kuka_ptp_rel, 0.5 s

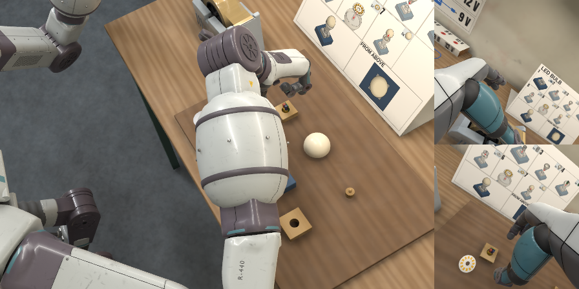R joints 109 45 -65 121 53 -90 61, 720 -103 98, -1 0 -100, 99 11 -1, 44, tips 21 14 153, 22 103 155, 8 55 93. L joints 56 34 11 138 45 -84 91, 681 257 223, 50 -77 -40, -81 -58 10, 119, tips 21 13 152, 30 -130 154, 6 -130 154. Torso joints 280. Camera 460 -693 957, 9 53 -84, 92 -37 -14

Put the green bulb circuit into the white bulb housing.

R: PTP_REL {A1 -0.45, A2 -1.56, A3 -1.76, A4 -1.59, A5 -1.86, A6 1.21, A7 0.60}
R: GRIP(18.2)
R: SET_thumb({thumb_x 0.0, thumb_y 13.4, thumb_z 0.1})
R: SET_index({index_x 1.1, index_y -16.9, index_z 0.1})
L: PTP_REL {A1 0.10, A2 0.02, A3 -0.01, A4 -0.06, A5 0.04, A6 -0.03, A7 0.01}
